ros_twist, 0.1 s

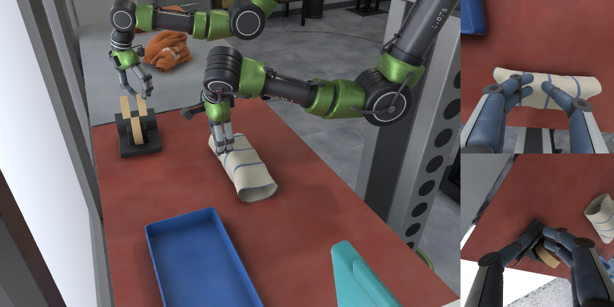R 645 -338 122, -22 32 -92, -65 66 38, 19, tips 0 -19 145, 12 18 147, -12 18 147. L 514 20 113, -3 1 -100, -1 -100 -1, 12, tips 0 15 146, 12 -14 147, -12 -14 147. Base. Camera 752 764 635, -27 -77 -57, -93 36 -4

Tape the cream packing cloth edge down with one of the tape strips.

right_twist: {linear: {x: 0.000, y: 0.000, z: 0.000}, angular: {x: 0.00, y: 0.00, z: 0.00}}
right_gripper: {position: 0.013}
right_thumb: {thumb_x: 0.000, thumb_y: 0.021, thumb_z: 0.000}
right_index: {index_x: 0.000, index_y: -0.027, index_z: 0.000}
right_middle: {middle_x: 0.000, middle_y: -0.027, middle_z: 0.000}
left_twist: {linear: {x: 0.000, y: 0.000, z: 0.000}, angular: {x: 0.00, y: 0.00, z: 0.00}}
left_gripper: {position: 0.012}
left_thumb: {thumb_x: 0.000, thumb_y: 0.000, thumb_z: 0.000}
left_index: {index_x: 0.000, index_y: 0.000, index_z: 0.000}
left_middle: {middle_x: 0.000, middle_y: 0.000, middle_z: 0.000}
cmd_vel: {linear: {x: 0.000, y: 0.000}, angular: {z: 0.00}}
